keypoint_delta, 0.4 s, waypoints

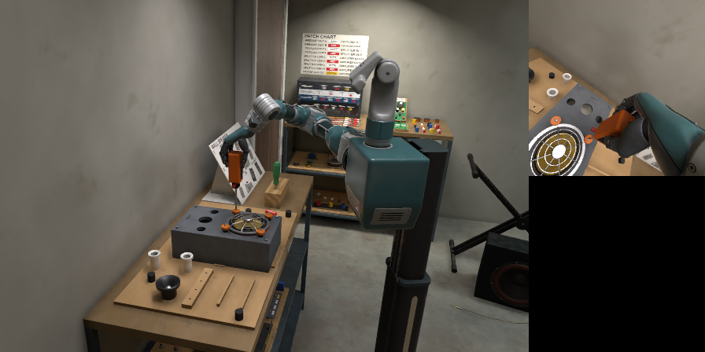R -87 511 1379, 2 100 -2, -97 2 23, 36, tips 18 22 125, 22 73 125, 3 73 126, -14 71 121, -28 69 109. Base. Camera 836, 1 37 93, 100 -2 0

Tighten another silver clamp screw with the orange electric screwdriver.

R502496498485500514515500486t511533488i498480494m499488496r501497499l500500500 B500500501
